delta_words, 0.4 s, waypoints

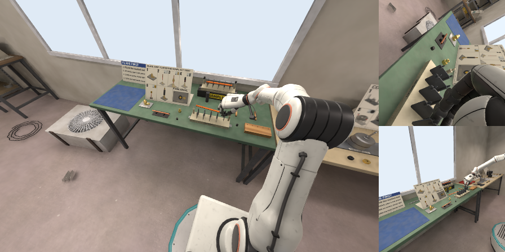R 254 607 658, 4 93 36, -95 -8 31, 0, tips 21 57 176, 34 75 178, 8 76 178, -14 60 79, -31 59 72. Base. Head 20 48. Camera 718, 0 75 67, 100 0 0

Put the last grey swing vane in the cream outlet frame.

R right 1 down 6 near 1 tipaway 0t501514496i498493497m500493497r500500500l501500500 B500500500 E499500
